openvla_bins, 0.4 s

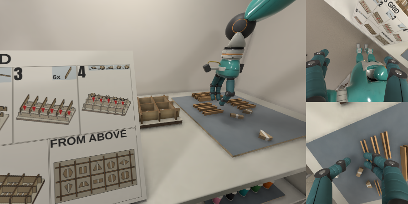R 260 -12 424, -1 91 42, 5 -42 90, 30, tips 0 -23 146, 12 23 147, -12 23 147. L -273 -156 -118, 0 91 42, 70 -30 65, 126, tips 0 75 145, 12 -74 147, -12 -74 147. Base. Head -46 25. Camera 263, 0 -91 -42

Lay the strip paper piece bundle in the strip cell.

177 129 129 128 178 150 54 128 129 128 128 127 128 128 126 128 128 128 128 128 128 128 255 128 128 128 128 128 128 128 128 128 128 128 128 128 128
